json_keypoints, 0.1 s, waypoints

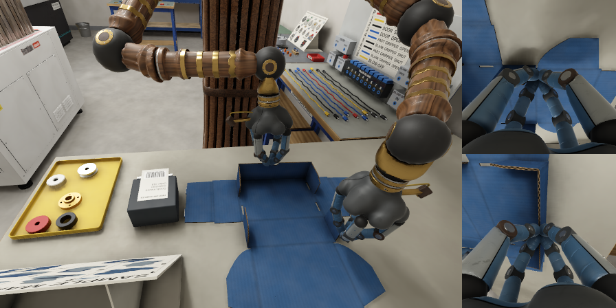R 572 16 93, 18 12 -98, -70 72 -4, 6, tips 0 -11 177, 10 2 181, -1 14 180, -10 2 176. L 816 162 69, 0 0 -100, 71 71 0, 2, tips 0 11 179, 12 1 180, 1 -11 180, -11 -1 180. Base. Camera 1075 -183 549, -76 12 -64, 11 99 6
{"right": {"points": [550.4, 1.2, 209.9, 581.2, 6.4, 93.3, 563.2, 24.9, 92.2], "thumb": [0.0, -10.9, 177.1], "index": [9.7, 2.2, 181.1], "middle": [-0.8, 14.5, 180.2], "ring": [-10.1, 2.0, 176.3]}, "left": {"points": [817.0, 161.9, 188.9, 824.3, 169.7, 68.9, 808.7, 154.2, 68.9], "thumb": [0.0, 10.7, 179.4], "index": [12.2, 0.6, 179.8], "middle": [1.3, -10.9, 180.3], "ring": [-10.9, -0.9, 180.2]}, "base": [0.0, 0.0, 0.000]}

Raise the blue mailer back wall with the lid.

{"right": {"points": [552.1, 2.6, 195.8, 579.5, 7.7, 78.6, 565.5, 22.0, 77.7], "thumb": [0.0, -9.2, 176.7], "index": [3.7, 0.2, 178.3], "middle": [-0.9, 7.4, 176.1], "ring": [-8.0, 2.9, 176.4]}, "left": {"points": [789.6, 163.5, 203.5, 796.4, 170.6, 83.5, 782.2, 156.5, 83.6], "thumb": [0.0, 6.7, 176.4], "index": [6.4, 2.1, 176.3], "middle": [3.2, -3.9, 176.3], "ring": [-3.8, -2.6, 176.4]}, "base": [0.2, -0.2, 0.001]}
